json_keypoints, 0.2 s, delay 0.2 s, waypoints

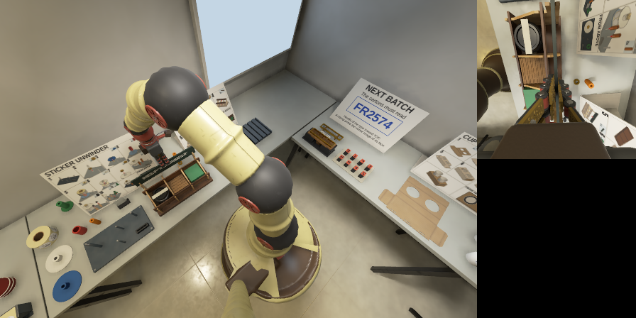R 602 159 213, 0 1 -100, 100 -2 0, 5. Camera 31 151 977, 39 -33 -86, -63 -77 0
{"arm": {"points": [602.7, 157.7, 333.0, 589.8, 158.8, 213.0, 614.8, 158.4, 212.9]}}

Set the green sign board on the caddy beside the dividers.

{"arm": {"points": [602.6, 159.1, 306.3, 592.6, 158.8, 186.3, 612.6, 158.5, 186.3]}}
